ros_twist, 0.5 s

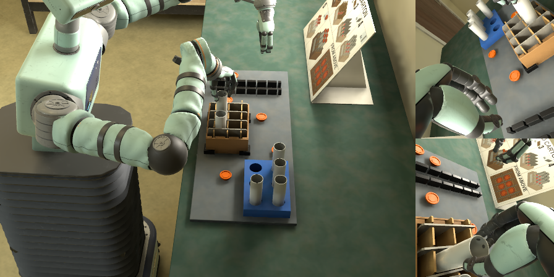R 485 0 163, 1 -2 -100, 71 70 -1, 24, tips 13 20 105, 18 58 106, 3 56 106. L 598 218 173, 0 0 -100, -27 96 0, 12, tips 12 -27 104, 20 -52 105, 5 -52 105. Base. Camera 544 -1227 1146, -6 73 -68, 100 7 -2

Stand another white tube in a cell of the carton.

right_twist: {linear: {x: 0.000, y: -0.002, z: -0.075}, angular: {x: -0.03, y: 0.01, z: 0.00}}
right_gripper: {position: 0.010}
right_thumb: {thumb_x: 0.000, thumb_y: 0.000, thumb_z: 0.000}
right_index: {index_x: 0.000, index_y: 0.000, index_z: 0.000}
right_middle: {middle_x: 0.000, middle_y: 0.000, middle_z: 0.000}
left_twist: {linear: {x: 0.000, y: 0.000, z: 0.000}, angular: {x: 0.00, y: 0.00, z: 0.00}}
left_gripper: {position: 0.013}
left_thumb: {thumb_x: 0.000, thumb_y: 0.000, thumb_z: 0.000}
left_index: {index_x: 0.000, index_y: 0.000, index_z: 0.000}
left_middle: {middle_x: 0.000, middle_y: 0.000, middle_z: 0.000}
cmd_vel: {linear: {x: 0.000, y: 0.000}, angular: {z: 0.000}}
